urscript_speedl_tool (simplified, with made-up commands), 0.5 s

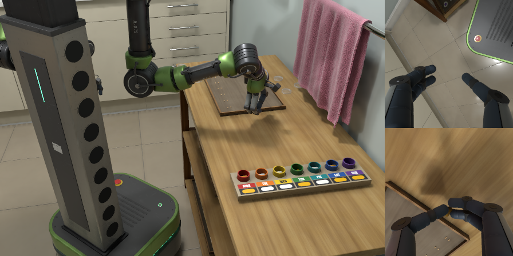R 208 681 1116, 7 100 0, -59 4 -81, 0, tips 0 -9 129, 12 7 130, -12 9 131. L -459 795 1457, 15 94 31, -43 34 -84, 49, tips 0 34 146, 12 -33 147, -12 -33 147. Base. Camera 1482, -1 55 83, 100 3 0

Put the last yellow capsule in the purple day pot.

right: speedl(in_tool([0.052, 0.039, -0.012, 0.06, 0.25, -0.68]), a=5)
right: rq_move(255)
right: set_thumb([0.000, 0.000, 0.000])
right: set_index([0.000, 0.000, 0.000])
right: set_middle([0.000, 0.000, 0.000])
left: speedl(in_tool([0.000, 0.000, 0.000, 0.00, 0.00, 0.00]), a=5)
left: rq_move(155)
left: set_thumb([0.000, 0.000, 0.000])
left: set_index([0.000, 0.000, 0.000])
left: set_middle([0.000, 0.000, 0.000])
set_base([0.000, 0.000, 0.000])
